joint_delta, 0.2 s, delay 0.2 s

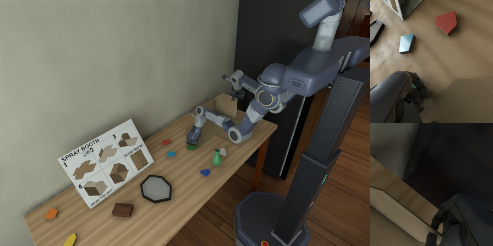R joints -32 36 23 72 -37 -98 82, 545 -132 146, 4 25 -97, 24 -94 -23, 0, tips 18 37 104, 20 52 101, 6 46 61, -10 43 57, -22 42 52. L joints 5 28 -9 56 -20 -85 95, 518 274 6, 1 -22 -97, 0 -97 22, 24, tips 16 -19 106, 17 -74 108, 6 -43 74, -10 -40 66, -22 -39 59. Torso joints 740. Base. Camera -313 928 946, 66 -46 -59, -61 -79 -7

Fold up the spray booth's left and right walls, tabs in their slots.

R500498500476502513510500t502515493i501491498m500499503r500500500l500500500 L496506500485501506505501t499500500i500500500m500500500r500500500l500499500 T499 B500500500
